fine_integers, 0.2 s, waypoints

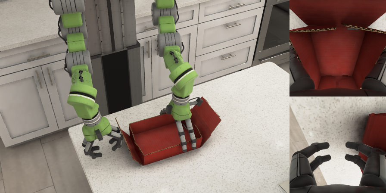R 478 -233 51, 8 17 -98, 5 98 18, 36, tips 18 -26 131, 18 26 131, -18 26 131, -18 -26 131. L 493 38 34, 2 -7 -100, 100 -7 2, 126, tips 18 101 127, 18 -102 129, -18 -102 129, -18 102 128. Base. Camera 1230 -398 923, -71 30 -64, 41 91 -3
47773,-23279,5137,945,30570,2693,3624,1811,-2650,13057,1842,2574,13064,-1842,2584,13050,-1842,-2588,13053,49305,3839,3414,22482,20979,-579,12610,1805,10125,12688,1842,-10211,12863,-1842,-10250,12860,-1842,10226,12840,0,0,0

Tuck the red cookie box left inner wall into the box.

48091,-18828,5315,880,30263,4961,3673,1808,-2686,13027,1842,2599,13074,-1842,2610,13131,-1842,-2527,13052,48801,3908,2554,22714,21113,-809,12610,1808,10191,12654,1842,-10322,12825,-1842,-10239,12850,-1842,9971,13053,-6,4,1
